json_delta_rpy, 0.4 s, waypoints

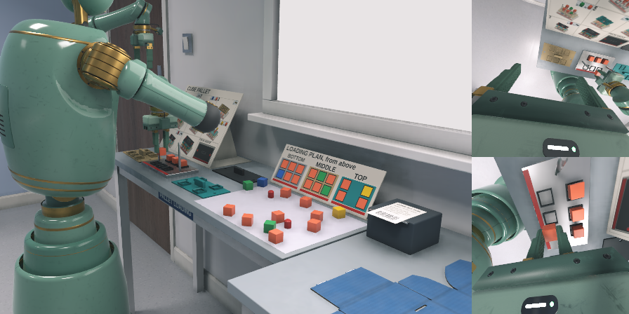R 349 22 82, -1 -1 -100, 100 2 -1, 24. L 424 325 358, 0 0 -100, 0 -100 0, 110. Base. Camera -283 -1366 441, 55 80 -25, 83 -56 0

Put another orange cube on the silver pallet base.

{"right": {"position": {"x": 1.5, "y": 6.9, "z": -7.5}, "rotation": {"roll": 0.5, "pitch": -0.3, "yaw": 0.0}, "grip": 0.15}, "left": {"position": {"x": -0.1, "y": -0.9, "z": 0.2}}, "base": {"forward": 0.1, "left": 0.2, "turn_left": 0.0}}
